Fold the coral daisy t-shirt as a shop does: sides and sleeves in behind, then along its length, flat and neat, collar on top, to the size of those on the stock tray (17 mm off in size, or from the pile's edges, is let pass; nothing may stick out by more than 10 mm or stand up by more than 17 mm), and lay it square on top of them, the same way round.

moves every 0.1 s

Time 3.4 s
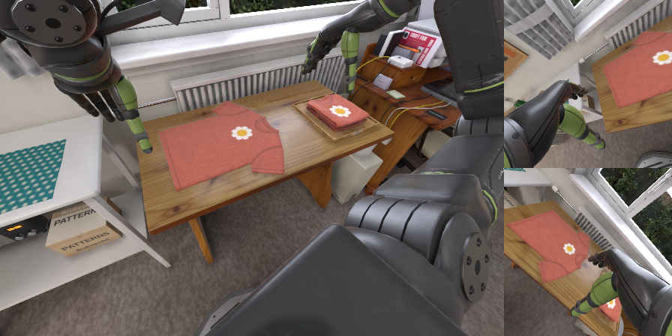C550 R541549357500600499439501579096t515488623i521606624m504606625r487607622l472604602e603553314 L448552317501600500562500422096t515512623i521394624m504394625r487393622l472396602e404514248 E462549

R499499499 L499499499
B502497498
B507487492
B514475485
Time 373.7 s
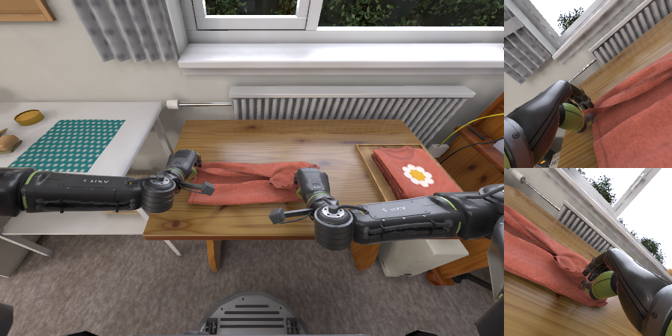C550 R532618332499589545499455589007t515539623i521563626m503559626r487565623l470565611e609573288 L453621351502590544497544410009t516463623i522439625m505438625r487438623l470433611e385558285 E500549

R500498498498500500500t500484500i500509499m501512499l502509499e500498501 L500498497494500501500t500515500i500488500m499490499r501490499
R500498498498500500500t500496500e500497501 L500498497494500501500t500504499i500495500
R500498498498500500500 L501497497494500500500t500499500m500498500l500499500
R500498498498500500500 L501498496493500500500
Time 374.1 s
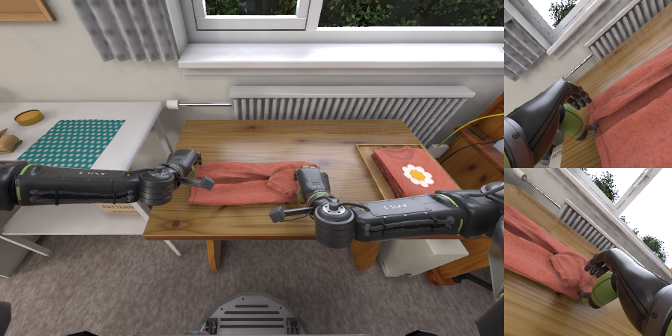C550 R532618331499591542499458591043t515518624i521576625m504575625r487575622l472577610e609572288 L453621350501594534497534406043t515482624i521424625m504424625r488425622l472423609e385555285 E500549

R500498498498500500500 L500498497493500501500
R500498498498500500500 L500497497494500501500
R500498498498500500500e500500500 L501497496495501500500e501491501
R500498498498500500500e500498501 L501498497495501500500
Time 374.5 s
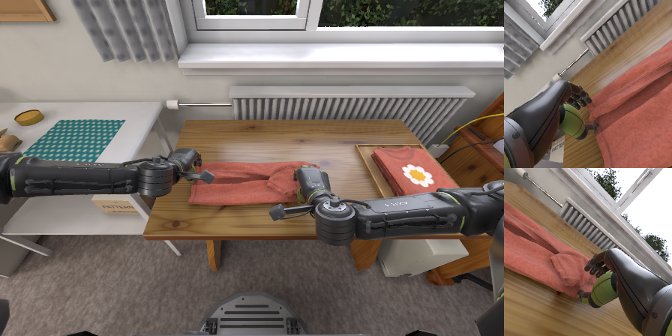C550 R532617331499592539499461592043t515518624i521576625m504576625r487575622l472577610e610572288 L453620348501597526496526403042t515482624i521425625m504424625r488425622l472422609e386551286 E500549

R500498498 L500498497495500500500
R500497498499500500500 L500499495495500500500
R500496497 L500499494496500501500
R500495497 L500499493496500501500
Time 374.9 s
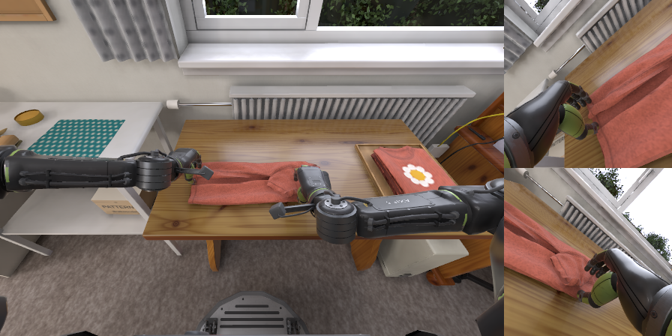C550 R532616330500593537499463593043t515518624i521576625m504576625r487575622l472577610e610571289 L453620346501598519496519402042t515482624i521425625m504424625r488425622l472422609e386549286 E500549

R500494496 L500499491496500500500
R500492496 L500498490495500500500
R501491497 L500498490495500501500
R501489498 L500497491495499501500
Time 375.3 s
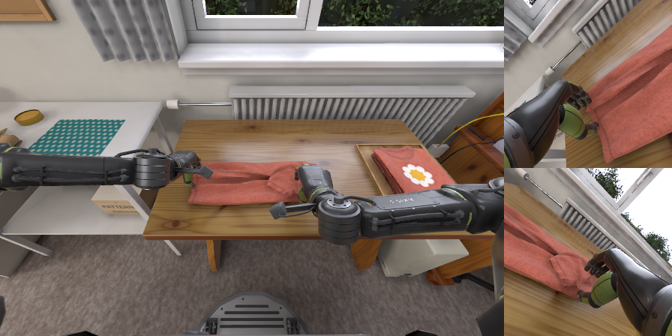C550 R532613329500593537499463593043t515518624i521576625m504576625r487575622l472577610e610570289 L454620342500599512496512401042t515482624i521425625m504424625r488425622l472422609e385547285 E500549

R501487498500499500500 L500497492496498500500
R504485499499497500500 L498494492498496500500
R507484500498495500500 L496490491501494500500
R511482501498494500500 L495485491502493500500
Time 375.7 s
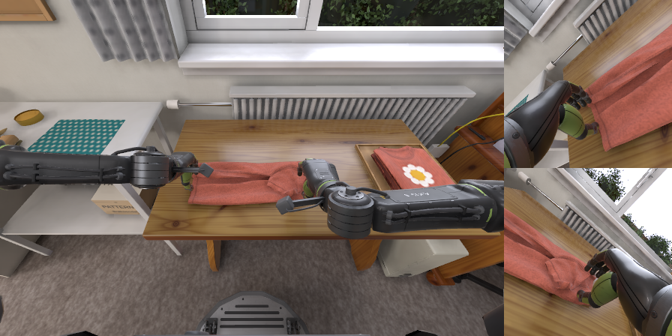C550 R534607329498593536495464593043t515518624i521576625m504576625r487576622l472577610e614566286 L453617339500600509502509400042t515482624i521425625m504424625r488425622l472422609e385546285 E500549

R515481503498495500500 L494481492502493500500e498490496
R517480504498495500500 L493479493502494501500
R518480503498495500500 L492477494502494501500
R519480502498496501500 L491477495502494500500
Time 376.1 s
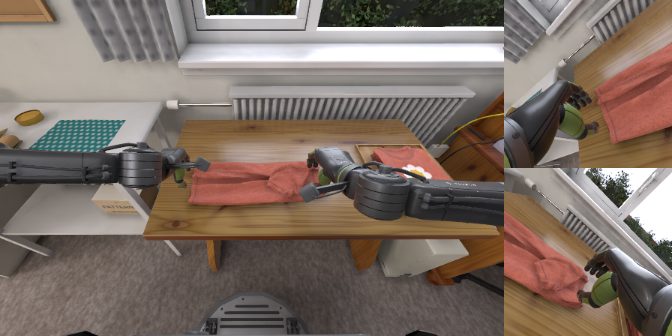C550 R540600331496594533487467594043t515518624i521576625m504576625r487576622l472577610e622558276 L449609336498599512512512401042t515482624i521425625m504424625r488425622l472422609e383543282 E500549

R518481501499496501500 L491478496501495500500
R515483502499497500500 L493481497501496500500
R512486502499498500500 L494485497501497500500
R507492501 L497491498
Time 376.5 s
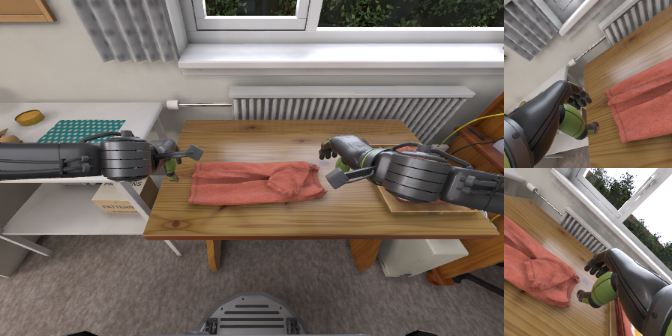C549 R547593332494595530483469593043t515518624i521576625m504576625r487576622l472577610e627554267 L446601335498599514518514403042t515482624i521425625m504424625r488425622l472422609e381540279 E500549

hold
hold
hold
B500498503
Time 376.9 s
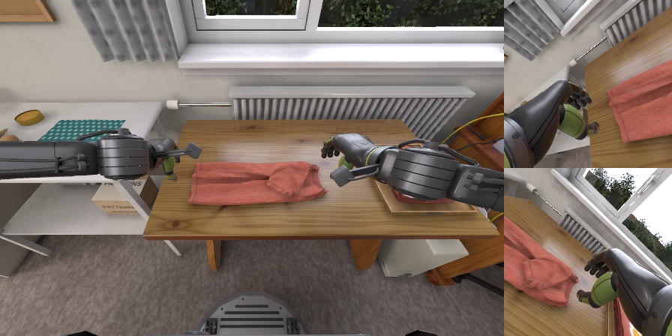C550 R548592332494595530483469593043t515518624i521576625m504576625r487576622l472577610e628554266 L446600335498599514518514403042t515482624i521425625m504424625r488425622l472422609e381540279 E500549

B500493511
B500485523
B500477534
B501470545
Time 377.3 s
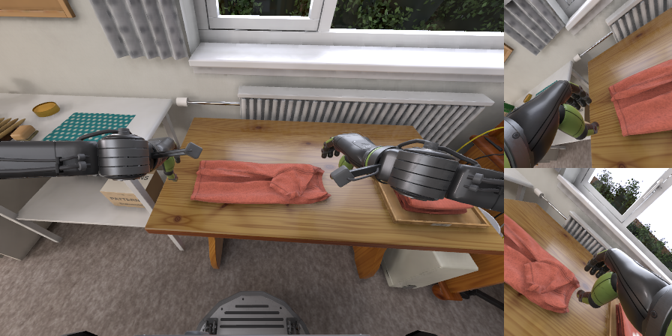C550 R548592332494595530482469593043t515518624i521576625m504576625r487576622l472577610e629554266 L446600335498599514518514403042t515482624i521425625m504424625r488425622l472422609e382540279 E500549

B501464555
B501459563
L500499500 B502454569
B503452573
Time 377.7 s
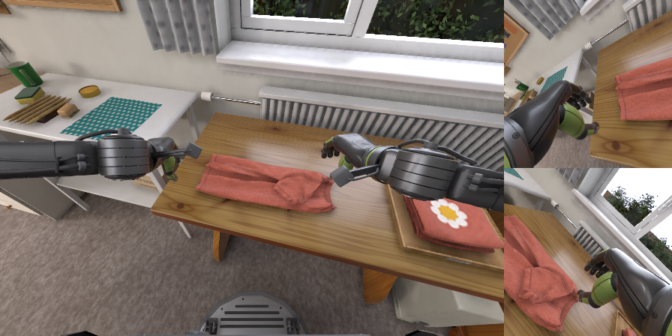C549 R548592332494595531483469593043t515518624i521576625m504576625r487576622l472577610e626554263 L446600335498599514518514403042t515482624i521425625m504424625r488425622l472422609e380540282 E500549

B503451576
B503450576
B502451575
B502453572
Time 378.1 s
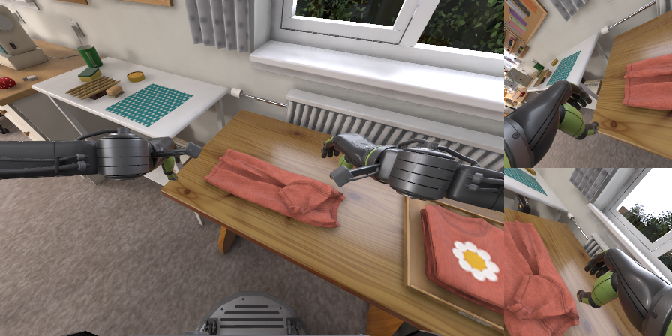C549 R548592332494595530483469593043t515518624i521576625m504576625r487576622l472577610e626554262 L446600335498599514518514403042t515482624i521425625m504424625r488425622l472422609e380540282 E500549

B502456567
B502461559
B501467551
B500473541
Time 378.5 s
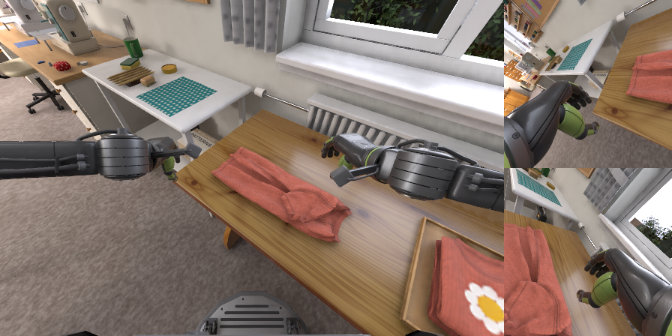C550 R547593332494595530483469593043t515518624i521576625m504576625r487576622l472577610e626554264 L446600335498599514518514403042t515482624i521425625m504424625r488425622l472422609e379540280 E500549

B500480530
B500488518
hold
hold
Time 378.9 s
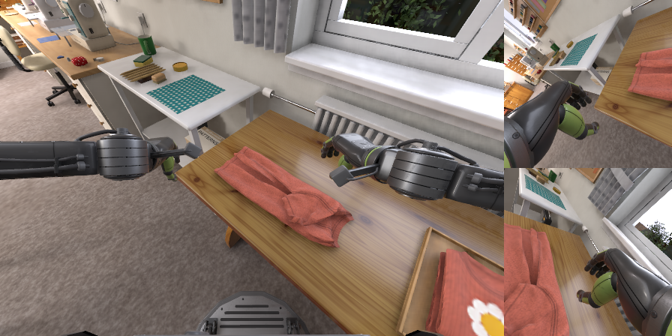C550 R547592332494595530483469593043t515518624i521576625m504576625r487576622l472577610e627554266 L445600335498599514518514403042t515482624i521425625m504424625r488425622l472422609e380540278 E500549

hold
hold
hold
R497499504500499500500 L504499500500499500500
